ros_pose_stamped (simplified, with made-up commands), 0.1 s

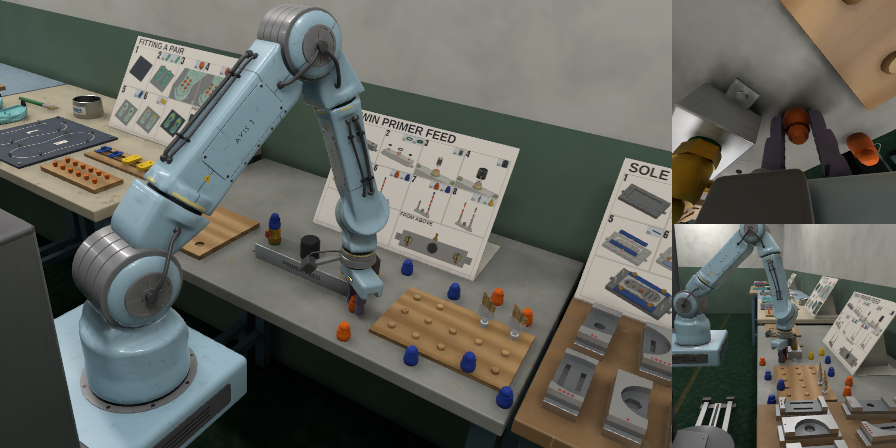R 454 -141 17, 0 0 -100, -58 -82 0, 26. Base. Camera -341 -562 662, 76 45 -47, 54 -84 7
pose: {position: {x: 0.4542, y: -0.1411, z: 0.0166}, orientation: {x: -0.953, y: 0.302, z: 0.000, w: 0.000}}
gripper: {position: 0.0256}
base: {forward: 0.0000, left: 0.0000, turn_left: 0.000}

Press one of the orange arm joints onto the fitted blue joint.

pose: {position: {x: 0.4542, y: -0.1411, z: 0.0286}, orientation: {x: -0.953, y: 0.302, z: 0.000, w: 0.000}}
gripper: {position: 0.0122}
base: {forward: 0.0000, left: -0.0001, turn_left: 0.000}
